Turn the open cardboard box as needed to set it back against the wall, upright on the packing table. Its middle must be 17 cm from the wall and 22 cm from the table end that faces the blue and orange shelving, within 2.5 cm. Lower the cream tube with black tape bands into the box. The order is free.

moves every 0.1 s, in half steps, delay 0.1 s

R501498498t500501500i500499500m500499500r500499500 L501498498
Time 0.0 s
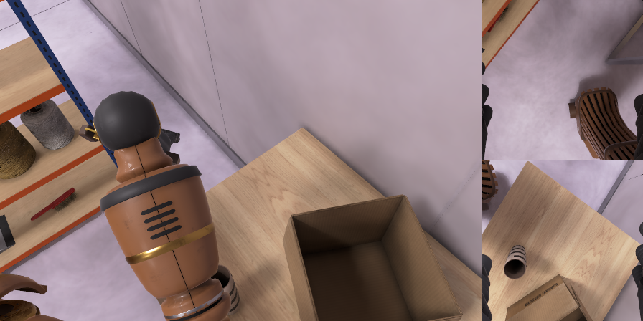C555 R445637338480592533527473592126t500425645i523574647m500574647r477574647e477631251 L253664380518593532594493468126t500576645i523426647m500426647r477426647e186643306

R500496506501510503500t500509500i500491500m500491500r500491500 L499500502e501526515
R500492513502528507500t500512500i500488500m500488500r500488500
R501488515503546510500t500511500i500489500m500489500r500489500 Le499486491
R505486517504558512500t500509499i500491499m500491499r500491499
R508488513505562515500t500506499i500496499m500496499r500496499
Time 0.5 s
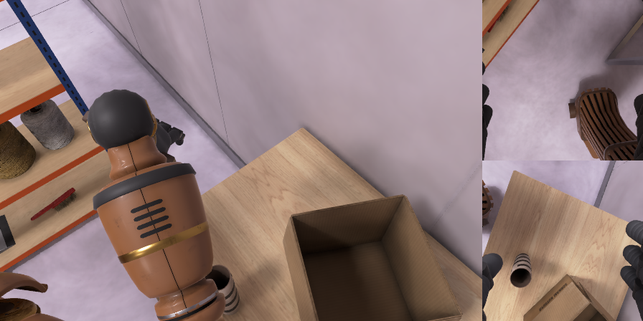C555 R446636342484591539551474582108t500436646i523561647m500561647r477561647e476629249 L253664381518593532594493468126t500576645i523426647m500426647r477426647e186645307

R511492512506564513500t500503500i500501500m500501500r500501500
R512498515504564512500t500504502i500496501m500496501r500496501
R514502515502564511500t500499500i500499500m500499500r500499500
R516506510503566510500t500504500i500496500m500496500r500496500 Le501508504
R516508503504566508500t500518500i500491500m500491500r500491500
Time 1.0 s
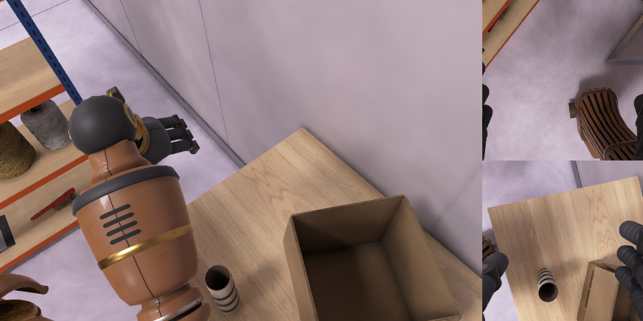C555 R449635346500588547591480537099t500440646i523557647m500557647r477557647e473624246 L253664380518593532594493468126t500576645i523426647m500426647r477426647e186642305

R520510498502564505500t500504500i500498500m500498500r500498500
R523516495502566505500t500498499i500502500m500502500r500502500
R523520495503566503500t500492499
R524522493502566501500
R523524489502566501500
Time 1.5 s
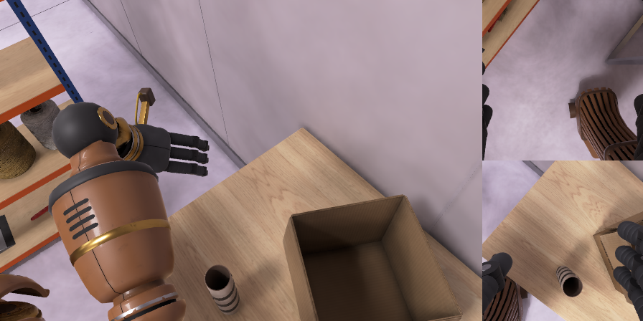C555 R456639345525587542596484476095t500443646i523556647m500556647r477556647e469615243 L253664380518593532594493468126t500576645i523426647m500426647r477426647e186643306

R521526484502566501500
R521530482501566498500
R522532480501566496500
R520536479501566496500
R517536476500566494500 Le500500500
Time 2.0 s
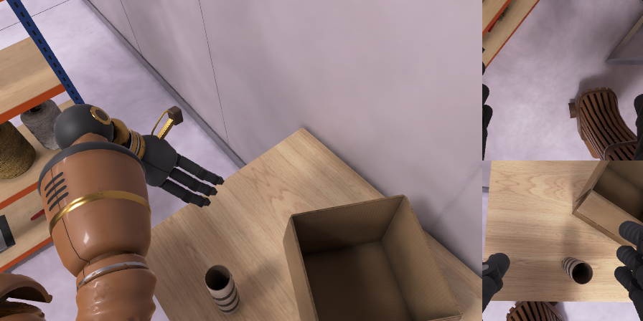C555 R462647340546587520563484424097t500442645i523557647m500556647r477556647e462602246 L253664380518593532594493468126t500576645i523426647m500426647r477426647e186643306

R513540475501564492500 L501498498
R511544476501564492500 L500500500e501460479
R509548475501566492500 L501500503e500452475
R507550475501566492500 L502498501
R500552475501566490500
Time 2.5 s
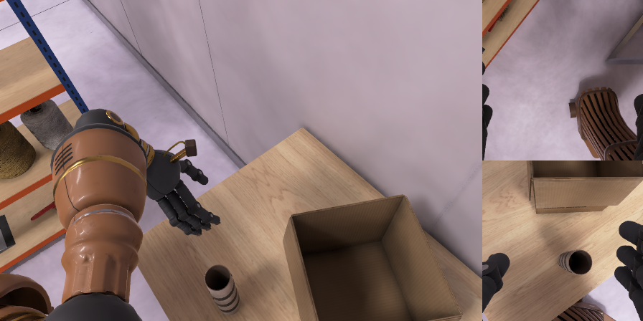C555 R465659333555583488506482402097t500442645i523557647m500556647r477556647e457591258 L253664380518593532594493468126t500576645i523426647m500426647r477426647e186638303

R495556477502564488500
R490562480502564488500
R486566485504564489500 Le500536519
R482576485503562486500
R479588486502560482500
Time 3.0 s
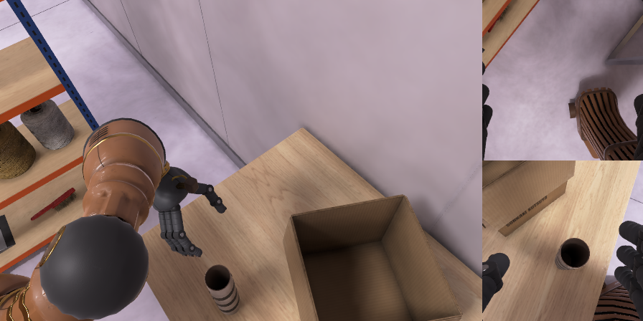C555 R463676327547578458447487416097t500442645i523557647m500556647r477556647e455588277 L253664380518593532594493468126t500576645i523426647m500426647r477426647e186642305

R483592488502552482500
R488588487503540484500
R492578487503526486500
R496564486501516490500
R497540490502510494500
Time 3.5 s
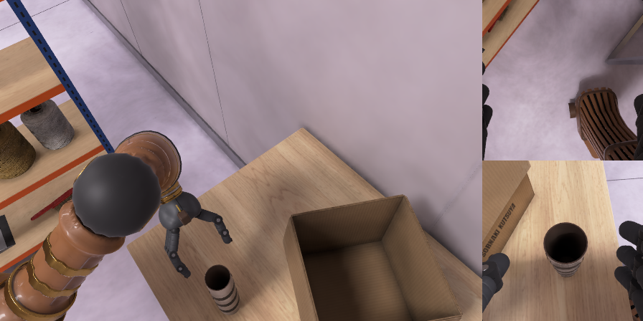C555 R459700323540571442418498442097t500442645i523557647m500556647r477556647e454594300 L253664380518593532594493468126t500576645i523426647m500426647r477426647e186644306

R498516495501504498500
R499500497
L499500497e499494496
R500498500 L498500499e501518509
R499500502
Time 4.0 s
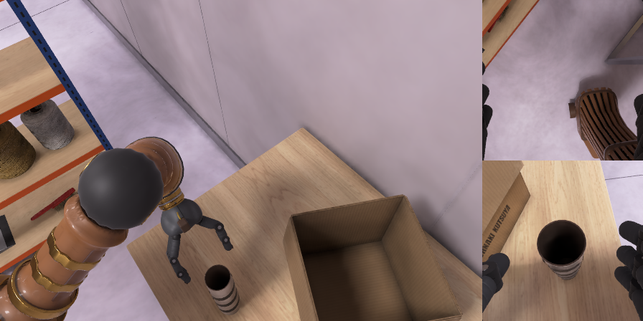C555 R459703322539571441417500445097t500442645i523557647m500556647r477556647e454596304 L253664380518593532594493468126t500576645i523426647m500426647r477426647e186644306

hold
Rt500501500
R505512493t500510500i500492500m500492500r500492500
R510534484t500513500i500489500m500489500r500489500
R516554478t500511500i500489500m500489500r500489500 Le498474487
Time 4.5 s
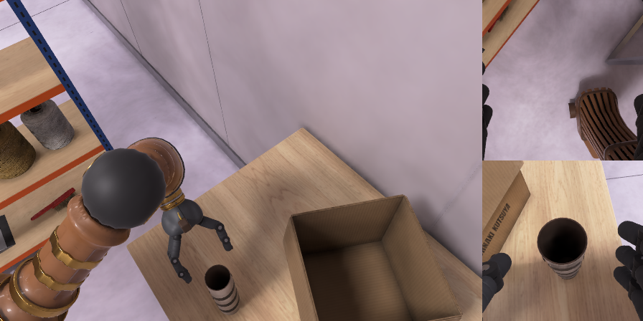C555 R460705321539571441417500445090t500446645i523553647m500553647r477553647e454597304 L253664380518593532594493468126t500576645i523426647m500426647r477426647e186647308

R519564477i500489500m500489500r500489500
R516560478t500504500i500489500m500489500r500489500
R510550482t500504500i500488500m500488500r500488500
R507534487t500506500i500488500m500488500r500488500
R503522492t500508500i500490500m500490500r500490500
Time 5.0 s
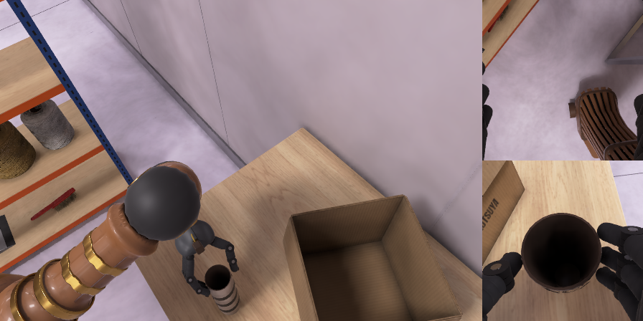C555 R464721316539570441417500445062t500456645i523535647m500535647r477535647e463610305 L253664380518593532594493468126t500576645i523426647m500426647r477426647e186644306

R501512496t500510500i500495500m500499500r500495500
Rt500505499i500498499m500496499r500498499
Rt500516497i500493498m500490498r500492498
Rt500527493i500486496m500482496r500485496
R502490501t500529492i500485496m500481495r500484496
